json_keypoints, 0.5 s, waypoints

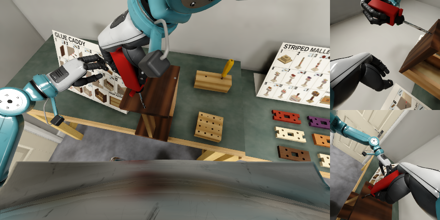R 307 72 1242, 5 -2 -100, 44 90 1, 35, tips 17 21 124, 19 71 125, 3 71 125. L 422 207 1125, 63 -42 -65, -32 62 -72, 21, tips 15 -29 124, 21 -64 126, 4 -65 125. Base. Head 0 62. Camera 94 0 1479, 47 0 -88, 0 -100 0
{"right": {"points": [301.1, 74.1, 1362.1, 294.8, 47.3, 1242.1, 319.0, 96.7, 1242.4], "thumb": [17.3, 21.1, 124.1], "index": [19.2, 70.9, 124.9], "middle": [3.2, 71.4, 124.6]}, "left": {"points": [346.4, 257.6, 1203.0, 415.7, 219.6, 1110.5, 428.8, 194.4, 1139.6], "thumb": [15.2, -29.0, 124.3], "index": [21.0, -64.5, 125.5], "middle": [4.4, -65.0, 125.2]}, "base": [0.0, 0.0, 0.000], "head": [0.000, 1.084]}

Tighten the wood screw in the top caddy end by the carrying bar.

{"right": {"points": [302.8, 73.4, 1352.7, 298.9, 53.0, 1232.8, 316.9, 89.0, 1232.9], "thumb": [25.4, 69.2, 102.0], "index": [20.4, 40.0, 112.9], "middle": [4.1, 57.4, 119.6]}, "left": {"points": [347.1, 257.8, 1202.7, 416.3, 220.0, 1109.9, 429.6, 194.5, 1139.4], "thumb": [14.8, -28.3, 124.7], "index": [21.0, -64.4, 125.6], "middle": [4.5, -64.8, 125.2]}, "base": [0.1, 0.1, 0.000]}
